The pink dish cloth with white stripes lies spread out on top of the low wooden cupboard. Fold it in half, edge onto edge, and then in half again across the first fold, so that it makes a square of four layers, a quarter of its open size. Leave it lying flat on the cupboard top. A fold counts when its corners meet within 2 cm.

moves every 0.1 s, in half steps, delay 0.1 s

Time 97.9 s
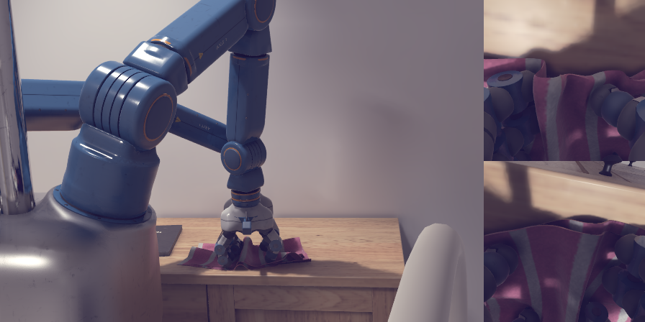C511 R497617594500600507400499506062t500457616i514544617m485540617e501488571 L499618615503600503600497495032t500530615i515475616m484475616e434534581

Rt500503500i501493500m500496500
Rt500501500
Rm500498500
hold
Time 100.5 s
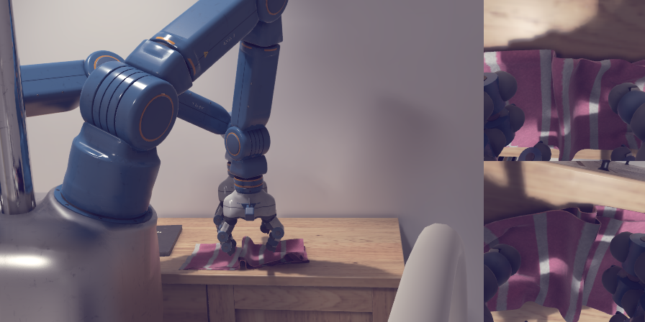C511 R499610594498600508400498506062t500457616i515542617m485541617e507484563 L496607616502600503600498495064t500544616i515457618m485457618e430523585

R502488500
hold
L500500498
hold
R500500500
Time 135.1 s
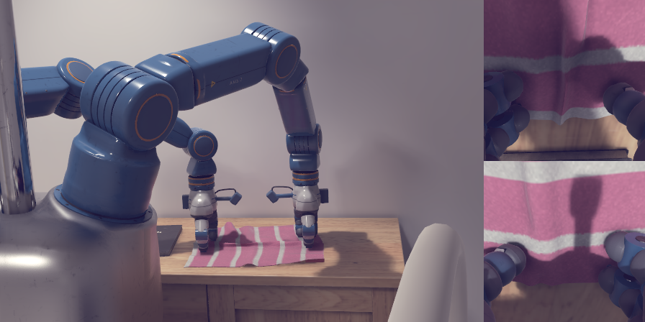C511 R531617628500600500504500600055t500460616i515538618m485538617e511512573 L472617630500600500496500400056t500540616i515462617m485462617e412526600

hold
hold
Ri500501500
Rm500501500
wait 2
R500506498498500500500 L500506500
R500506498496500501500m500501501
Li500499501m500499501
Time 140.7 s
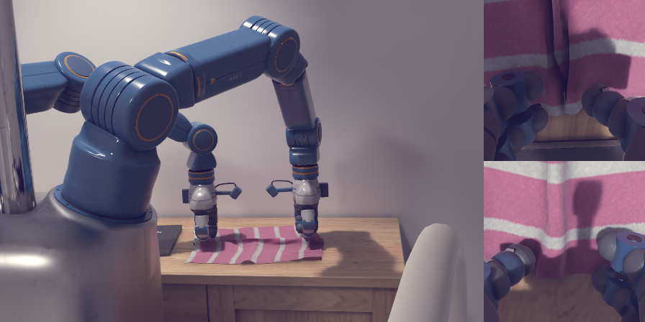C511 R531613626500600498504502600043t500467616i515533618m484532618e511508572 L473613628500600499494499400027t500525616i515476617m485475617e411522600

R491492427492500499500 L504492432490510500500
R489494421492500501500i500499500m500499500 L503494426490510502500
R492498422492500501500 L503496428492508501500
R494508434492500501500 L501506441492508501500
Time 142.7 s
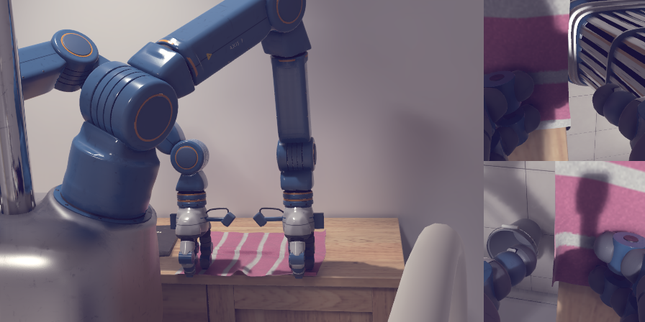C511 R523617576498599488517512598039t500468616i515530617m485530617e513490560 L469617585498599488481488403040t500532616i515469617m485470617e413512598

R496504478 L495504485e509496494
R496500489m500501501 L497500492
R499496496 L499494496i500500501m500499501
R500496498i501501501 L500494498
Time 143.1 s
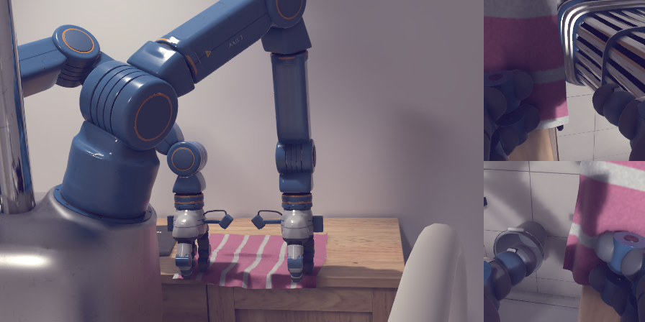C511 R522617571498599488519512597040t500468616i515531617m485531618e513488559 L468617582498599488480487403041t500532616i516468618m485469618e414510597

Li500501500
Ri500499500 Lm500501499
Ri500499499m500499499
hold
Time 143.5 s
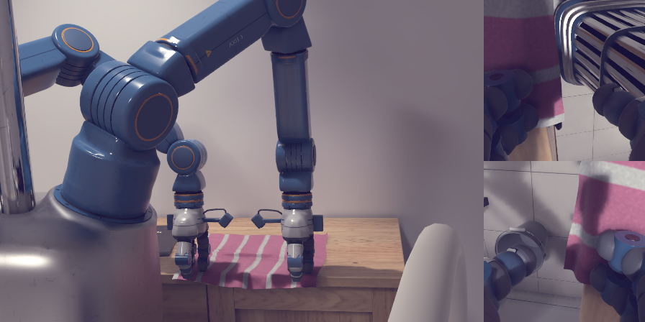C511 R522616571498599487519513597041t500468616i516531618m485531618e513488559 L468616581498599487480487403041t500532616i516469618m485469618e413509597

hold
hold
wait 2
R500500500 L498498500504500499500m500499500
R500502500498502500500 L496498501508500501500
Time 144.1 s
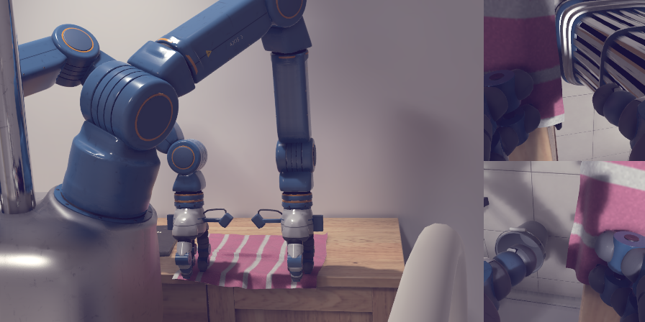C511 R522616571498599487519513597040t500468616i515531617m485530617e513488559 L468616581498599487480487403040t500532616i516469618m485470617e413509597

R501502506 L498498498510500498500
R503502514 L500500498512500498500i500501499
R503500518 L498502500512500498500m500501500
R503500516502500500500 L500502500512500498500
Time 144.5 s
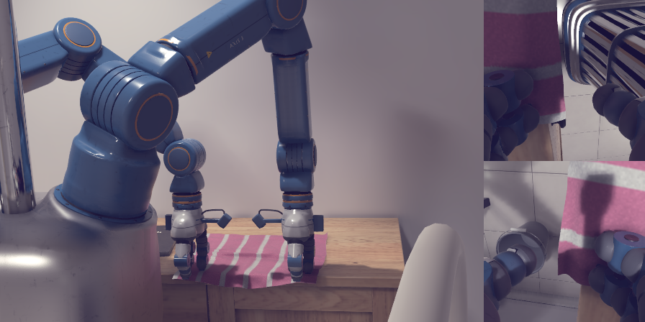C511 R522617573497599486520514597040t500468616i515530617m485530617e513489559 L468616581498600494480494402041t500532616i516469618m485469617e416506594

R501496508512500498500 L500502498512500498500
R502494498522500496500 L500502498514500497500m500499500
R499498486530500495500 L500504498518500497500t500498500i500501500m500501500
R496504480535500493500t500501500 L500504500520500496500t500499500i500500501
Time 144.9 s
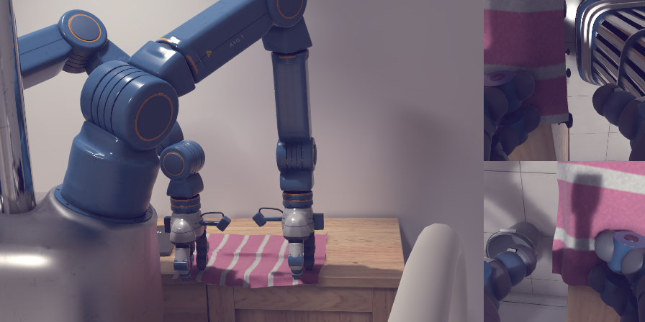C511 R522616574499600494520506598039t500468616i515530617m485530617e513487558 L467616581500600503480503402040t500532616i516470617m485470617e420502590

R494508481537500493500i500499500 L500506498524500496500t500498500i500501500m500502500
R495508487535500493500 L500508498526500495500t500500501i499500500m500500501
R499510492533500494500e509520506 L500508498530500495500
R501510496531500492500i499500500e513528506 L500508500533500494500
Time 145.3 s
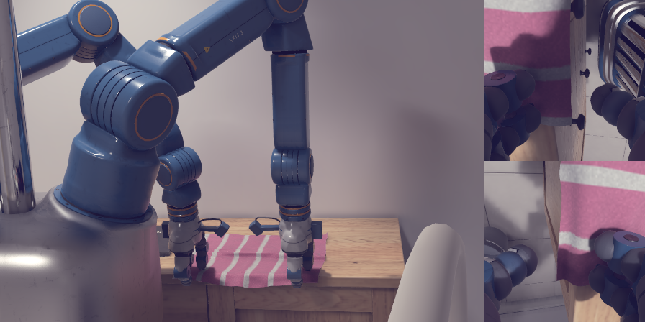C511 R521617571503598518520482596039t500469616i515530617m485530617e514487557 L467618581503598518480518404038t500531616i516470617m485471617e428498580

R500508500533500492500m500499500e522534496 L500508500535500492500
R500510500537500493500t500501500i500499500e532544488 L500508502537498491500t500499499i500501500m500501499
R500510502537500493500t500503499e536550485 L500508502537498493500
R501508504531500494500t500501500 L502508502533500494500
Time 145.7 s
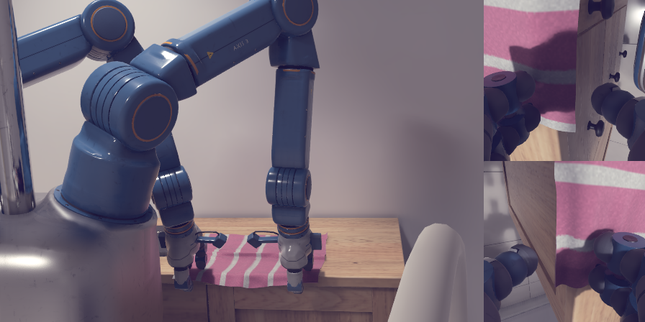C511 R521619570508590542518457589038t500469616i515530617m485530617e519495556 L467620581508590542482543411039t500531617i515470617m485470618e438499566

R500504502520500496500 L500504502519500494500
Rt500499500
R498498502
hold
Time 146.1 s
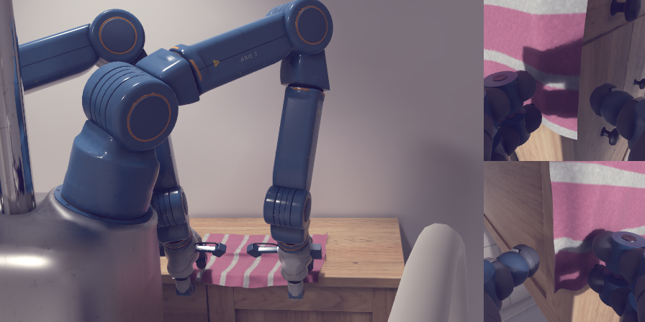C511 R522621570511581558517441579036t500470616i515529617m485529617e523502554 L468621581512580558484560421037t500530616i515471617m485471617e443503560

R500500500502500500500i500501500m500501500 L500500500502500500500t500499500i500501500m500501500
R500504502515500495500t500503500i500499500m500499500 L500502500510500498500t500498500
R501506504529500493500t500502500 L498504502520502496500t500499500i500502500
R503504504531500492500t500501500i500499500m499500500 L501502504524502496500i501500500
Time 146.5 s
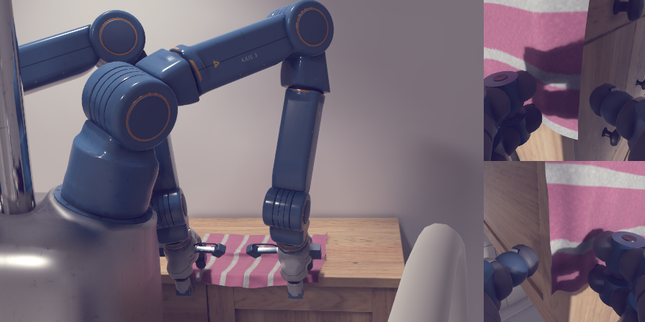C511 R521621571512577562516437576037t500470616i515529617m485530617e525504553 L467621582512578561485562423036t500530615i515472617m485471617e444504559

R503500506527500493500t500503499i500497499m500497499 L501500504520500496500t500497499i500503499m500503499
R499496506516500497500t500504500i500496500m500496500 L501498506512498498500t500496500i500504500m500504500
R499494506i500493500m500493500 L501496506t500493500i500507500m500507500
R501492506496500501500t500504501i500491501m500490501 L501492506496500501500t500497501i500504501m500508501
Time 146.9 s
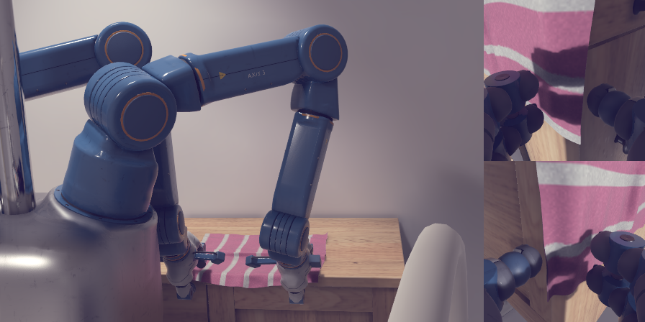C511 R522622572515564575513423563032t500473615i515527617m485528617e529513549 L468621583514569571486572432031t500527615i515474617m485473617e447508553

R501492504488500502500t500506500i500494500m500489500 L499490504490500502500t500496500i500504500m500506500
R500490502482500503500t500505500i500495500m500495500 L499492504486500503500t500496500i500505500m500505500
R500488502480500504500t500505500i500494500m500494500 L500492502482500503500t500495500i500505500m500505500
R501490504480500504500t500505500m500495500 L500490502482500503500i500505500m500505500
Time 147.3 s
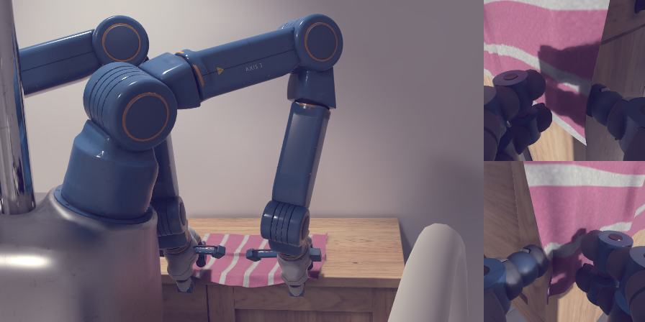C511 R522620573514569570514428568019t500478616i515520617m485519618e527507551 L468620584513573567486568428021t500523616i515478617m485480617e445505557

R501490504480500504500t500505500i500495500m500495500 L500490502484500503500t500496500i500505500m500505500
R500490502482500503500t500505500i500493502m500493502 L500490502487500505500t500495500i500506500m500506500
R500490500486500503500t500505500i500493502m500493502 L500490502489500504500t500495500i500506500m500507502
R500494500t500505500i500492501m500492501 L500494502492500501500t500495500i500507502m500507502
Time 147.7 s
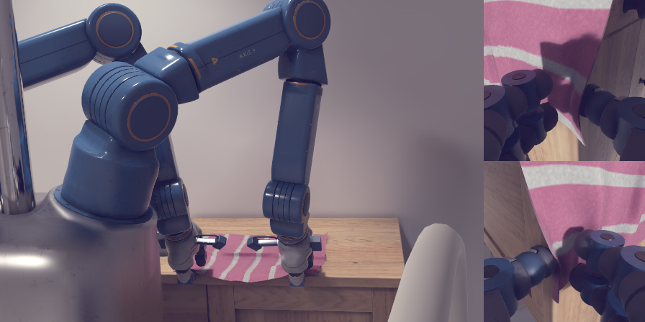C511 R522618574513579560515439578009t500483616i515515618m485515619e522498554 L468618584511581558484559421012t500518616i515483618m485485618e441500561

Rt500505500i500492499m500493498 Lt500495500i500507502m500507501
Rt500505500m500494498 Lt500495500i500507501m500507499
Rt500505500i500495498 Lt500495500i500507498m500506498
Rt500506500 L500500498t500495500
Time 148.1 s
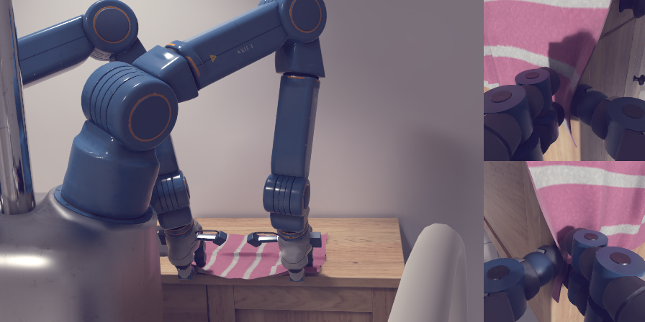C511 R522617574512581557516441579000t500488616i515509620m485508619e521496554 L468617585510583555484556418001t500513616i515488621m485490620e440498563

Rt500506500m500498499 Lt500500499
Rt500504499 Lt500501499
Rt500501499i500501501
Rt500506496i500499499m500499499 Lm500497501
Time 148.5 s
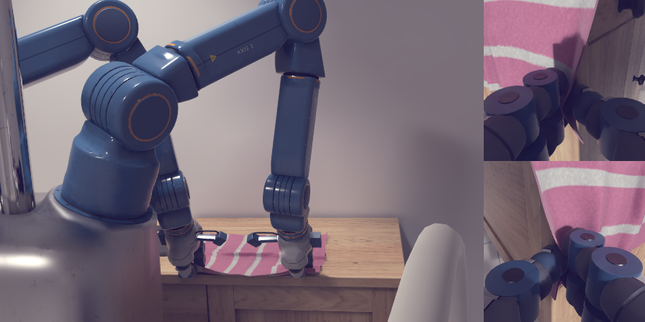C511 R522617574512581557516441579000t500492618i516508620m484508620e521496554 L468617585510583555484556419000t500511616i515493619m485493619e440498563

Rt500507496i500497499m500497499 L500500500
Lt500498499i500499501m500499501
R500496500 L500496498t500494497i500502499m500503499
R500494500i499498499m501497499 L500492498t500491495i500506497m500506497
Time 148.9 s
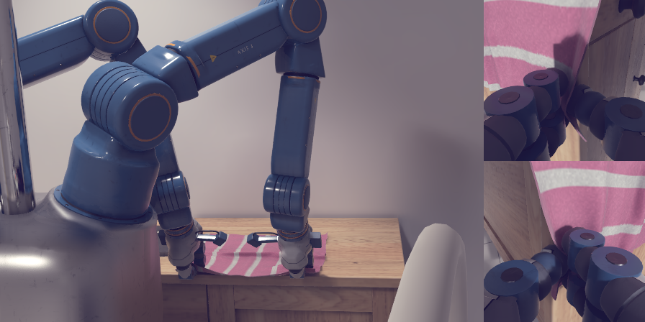C511 R522617574512581557516441579000t500493617i516508620m484508620e521497554 L468617585510583555484556419000t500512615i515493619m485494619e440498563

R500490498t500507496i499497498 L500490498t500493496i500505497m500505497
R500484500i499496498m501496498 L500486500t500492496i500506497m500506497
R500476502t500507496i499495498m501495498 L500476502i500507497m501506497
R501468506t500508495 L501468506m501506497
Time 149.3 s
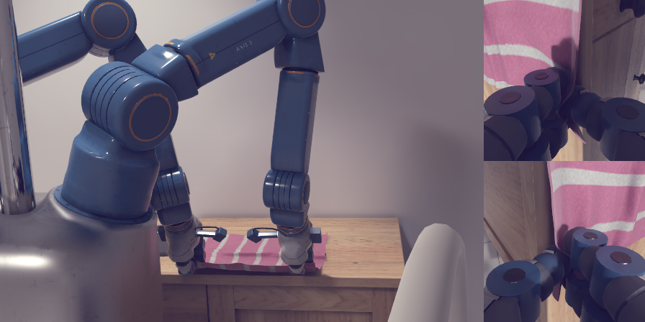C511 R522615574512581557516441579000t500494616i516509620m483508620e520494553 L468615584510583555484556419000t500509614i515494619m484495618e439496563

R502462510i499494497m502495497 L502462510t500492496
R500464510t500509495i499493497m502494497 L500464512i499508495m502507496
R499478506t500509494m502493497 L499478506t500491495
Ri499493496 L500492502
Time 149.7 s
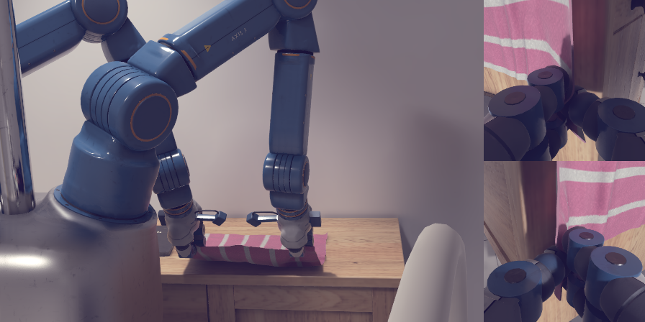C511 R522607576512581557516441579000t500495616i517508620m483508620e518486551 L468607587511583555484556419000t500507615i517494618m483495618e436490563

Rt500509493m502492496 Lt500491495
Ri498492496 Lm502508495
Rt500509494 Lt500491495i497508496
R500494502498500500500 L500494502498500500500m502509495
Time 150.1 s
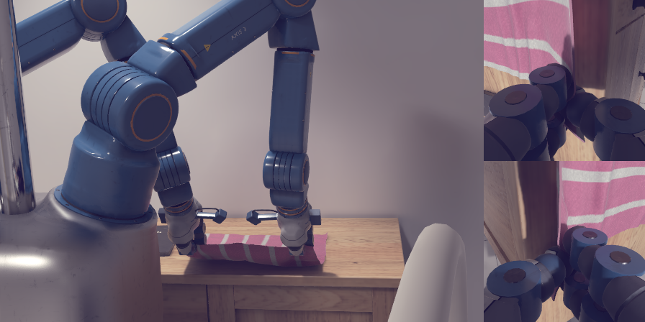C511 R522607576512581557516441579000t500495615i517508620m482506619e517485550 L468607587510583555484556419000t500506615i519496618m483495618e435489563

R501478508491500504500 L501478508490500502500
R503458518481498506500 L503456516482500503500
R503436528471498507500 L502436524476498504500t500491495i496509495m502510494
R502428530469498508500 L503428528474498505500
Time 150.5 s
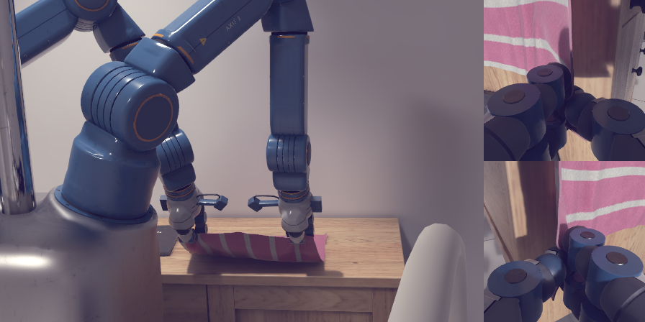C511 R523602578510585551517448584000t500495616i517508620m482506619e513478548 L469602588509587549483550415000t500505615i519495618m482495618e431484565

R502440524476496504500 L504442522480498502500
R505458517486496501500 L503458518488498502500t500491495m503510494
R505466515490498502500 L505464513490498502500
R505464517492498501500 L503464514492496501500
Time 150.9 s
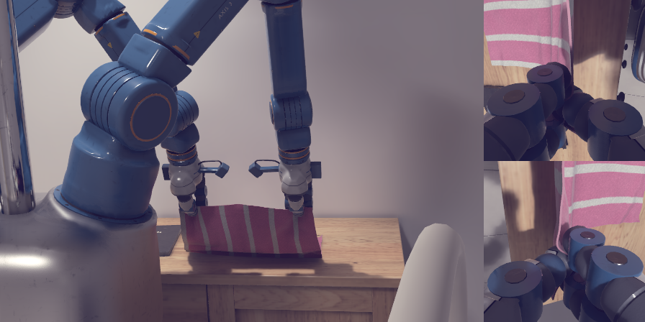C511 R523589584506593536516464592000t500495616i517508620m482506619e508467537 L469589593507593536484536408000t500504615i519495618m482494618e419477574

R506452523492496499500 L501456518490494502500
R503434536488492500500 L503434528488494502500
R501420551486488503500 L502420530486490503500
R498416557486484503500 L498418523486486503500
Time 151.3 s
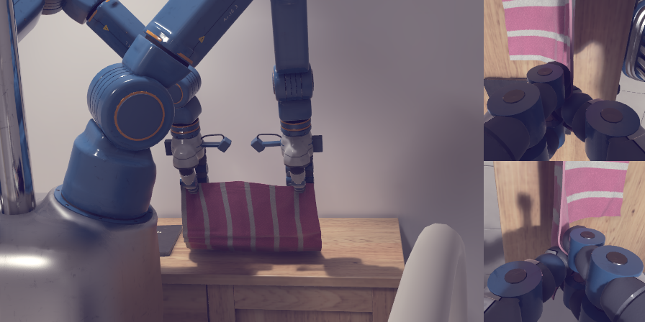C511 R525576591504596527512473595000t500495616i517508620m482506619e511466526 L470576599504596527488528405000t500504615i520495618m482494619e410474579

R497418560488478502500 L496420513488480500500e469478500
R494420566490470500500 L495420505490470500500
R489424571492466499500 L494422499492464499500
R483432572492464499500 L492430499492464499500
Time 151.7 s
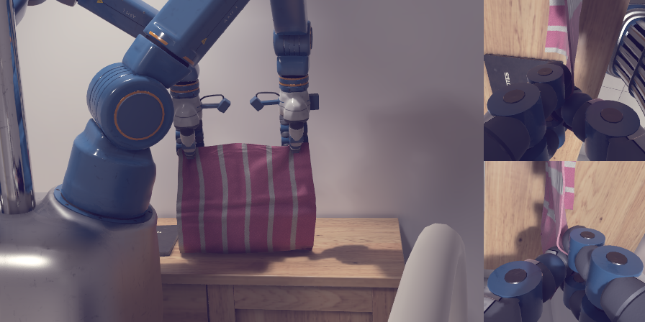C511 R524560603500598520497480598000t500495616i517508620m482506619e510465528 L470560601500598520502520402000t500504615i520495618m482494619e403470579

R478442569492464499500 L492442499494464499500
R474458560494464499500 L490458500494462499500
R469470552496462499500 L489470496496462499500
R462478548498462498500 L488478490496464501500
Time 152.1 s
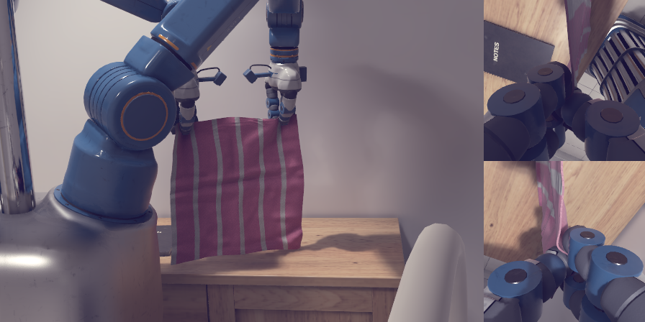C511 R519546619495599513467486593000t500495616i517508619m482506619e511470537 L467546601496599513533513407000t500504615i520496618m482494619e399466577

R456482547500464498500 L489482484498464500500
R451486544500464498500 L488486480498462498500
R446488540498462498500 L487488476498462498500e496482478
R442490537498462498500 L488490478498464500500
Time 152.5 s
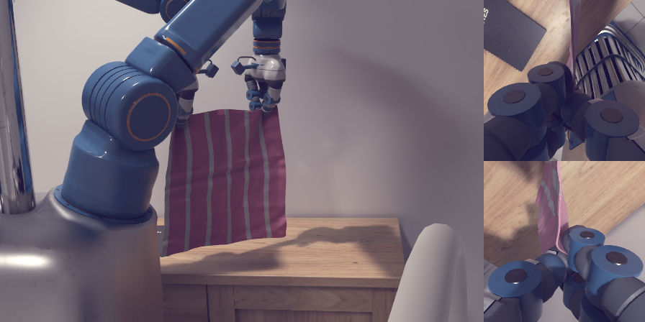C511 R509543629493599510442488580000t500495616i517508619m482506619e511474547 L465543598494599509559511420000t500504615i520496618m481494618e398463575

R441492533500464498500 L488492480498464500500
R440496529500464500500 L489496482500462500500
R438498526500464500500 L491498485500462500500
R437500524500462500500 L494498489500464502500
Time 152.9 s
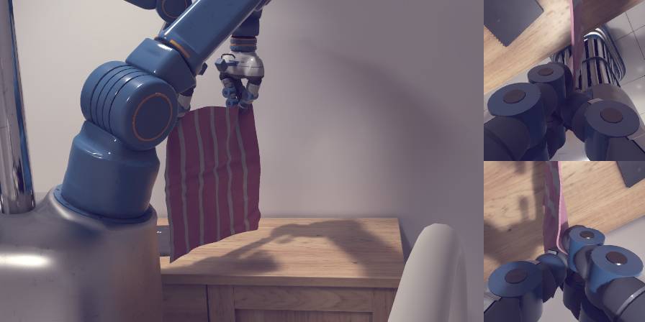C511 R496541637491599506421489561000t500496616i518507619m482506619e507478556 L462542594491599507579511439000t500504615i520496618m481495618e397460571

R437500524500462502500 L494500489500464502500e500502502
R433500523501464504500 L494502491500462502500e499502504
R433502521503466504500 L495502493500464502500e502502500
R438502516502468502500 L497502494502470502500e504502499
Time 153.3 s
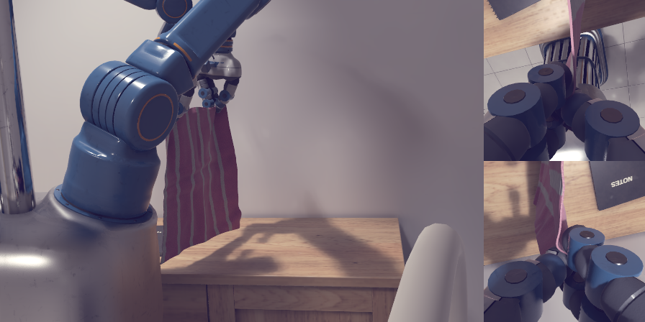C511 R481542642488599504408487536000t500496615i518507619m482506619e503481563 L461542592489599504593512464000t500504615i520496618m481495618e397460570

R449502509500474502500 L497502494502476502500
R463502507500482502500 L497502496500480502500e499504508
R476502504500488502500 L498502498500488502500
R490500502
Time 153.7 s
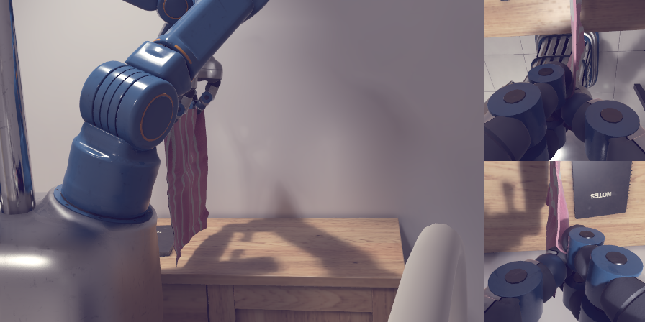C511 R471542644486599502403486519000t500496615i518507619m482506619e500483568 L461542591487599503597514481000t500504615i520496618m481495618e398461571

L500500498500500500500
hold
hold
L500498500
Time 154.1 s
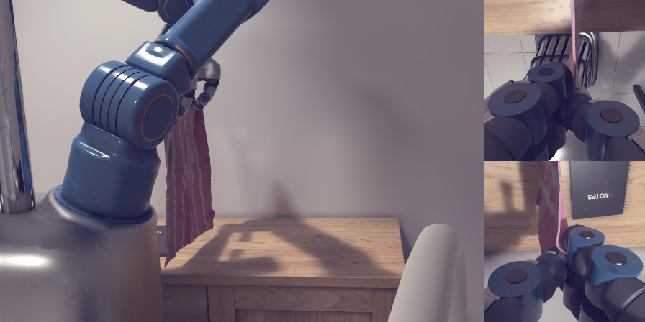C511 R471542644486599502403486518000t500496615i518507619m482506619e499484569 L461543591486599503597514482000t500504615i520496618m481495618e398461571

hold
hold
hold
hold
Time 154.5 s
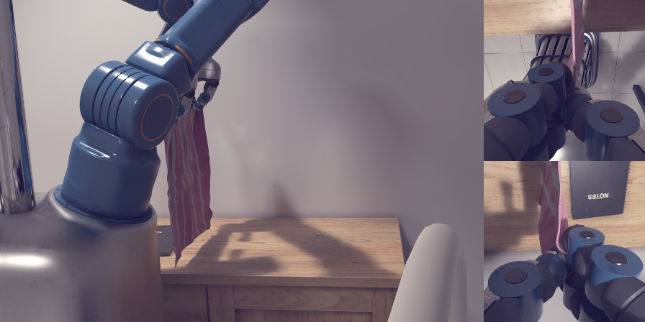C511 R471542644486599502403486518000t500496615i518507619m482506619e499484569 L461542591487599503597514482000t500504615i520496618m481495618e398461571

hold
hold
hold
hold
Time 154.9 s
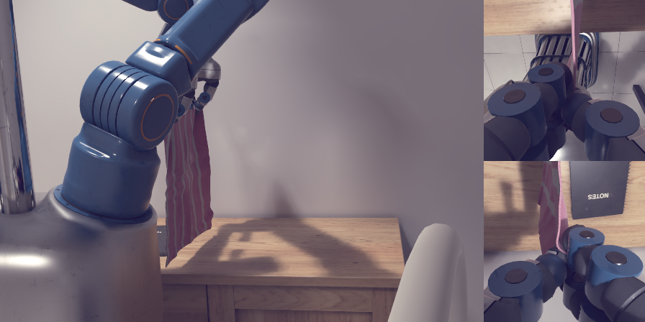C511 R471542644486599502403486518000t500496615i518507619m482506619e499484569 L461542591487599503597514482000t500504615i520496618m481495618e398461571

hold
hold
hold
hold
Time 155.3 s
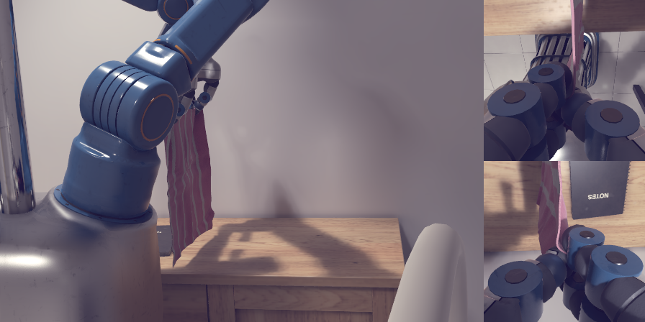C511 R471542644486599502403486518000t500496615i518507619m482506619e499484569 L461542591487599503597514482000t500504615i520496618m481495618e398461571

hold
hold
hold
hold
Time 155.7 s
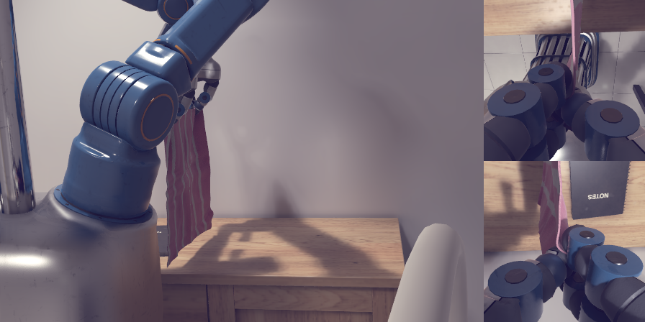C511 R471542644486599502403486518000t500496615i518507619m482506619e499484569 L461542591487599503597514482000t500504615i520496618m481495618e398461571

hold
hold
hold
hold
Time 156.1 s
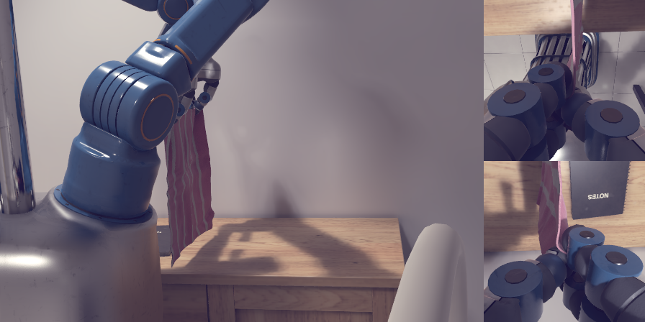C511 R471542644486599502403486518000t500496615i518507619m482506619e499484569 L461542591487599503597514482000t500504615i520496618m481495618e398461571

hold
hold
hold
hold
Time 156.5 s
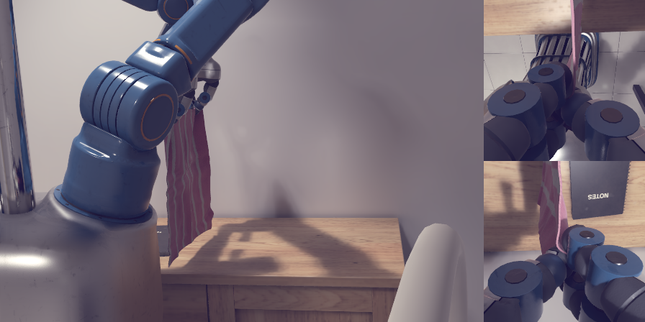C511 R471542644486599502403486518000t500496615i518507619m482506619e499484569 L461542591487599503597514482000t500504615i520496618m481495618e398461571

hold
hold
hold
hold
R510514498502500502500 L509514496501498504500
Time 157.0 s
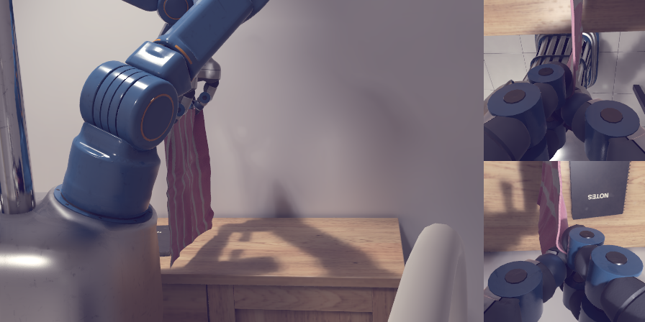C511 R471542644486599502403486518000t500496615i518507619m482506619e499484569 L461542591487599503597514482000t500504615i520496618m481495618e398461571

R522530496503500506500 L523530494501498506500
R541538492501500508500e536522485 L543538490501500508500
R557540489502500510500e543528482 L559540489502500510500
R565542488501500508500 L565542486501500508500
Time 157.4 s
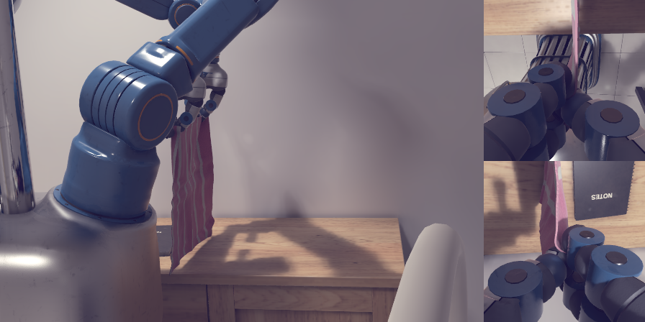C511 R475548643483598503403482518000t500496615i518507619m482506619e504486567 L466548590483598503597518482000t500504615i520496618m481495618e405465572

R565542486503500506500 L563544486501500506500e563560511
R559544487501500504500 L559544487e557562512
R557548489500500502500t500509494 L557548489500500502500
R557550489 L557550489
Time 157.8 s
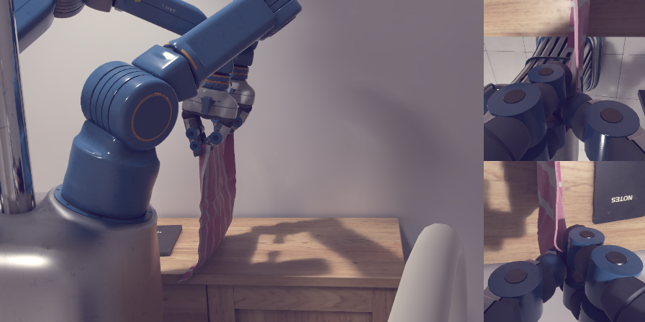C511 R489558641478597504404477518000t500496615i518507619m482506619e512492563 L479557587478597504596523483000t500504615i520496618m481495618e420478573

R559548489 L559550487
R559548489500500498500 L557550488502500498500
R557548488499500494500 L557548488501500494500e540564495
R555548488499500492500 L557548489498500490500
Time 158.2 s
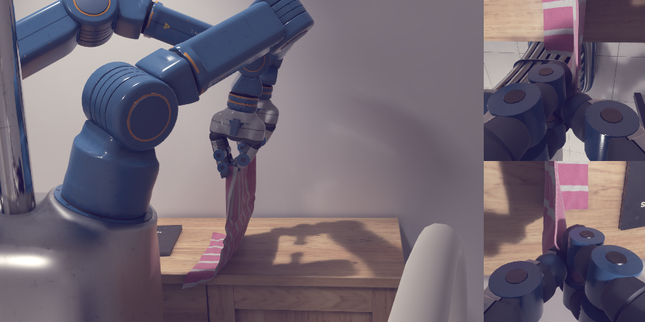C511 R502569639478597504404477518000t500496615i518507619m482506619e517498561 L492569585477597504596523483000t500504615i520496618m481495618e432492571

R557548489498500490500 L555548490498500490500
R551544491499500492500 L551544489498500490500
R545538492499500492500 L545538490499500492500
R533526494501500494500 L535528493499500494500
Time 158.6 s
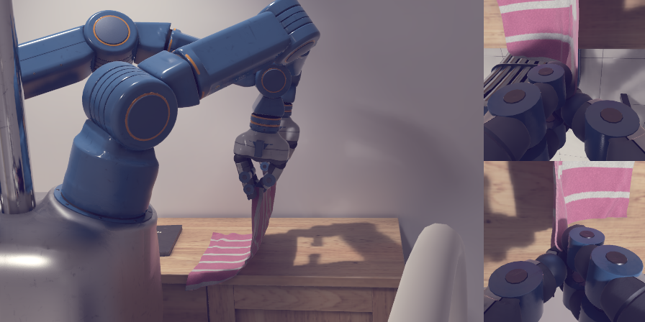C511 R514579636484599503403483518000t500496615i518507619m482506619e519503561 L504579583483599503597517483000t500504615i520496618m481495618e440506568

R522518496501500496500 L524518496501500494500
R509508496 L511508496
R502502498
hold
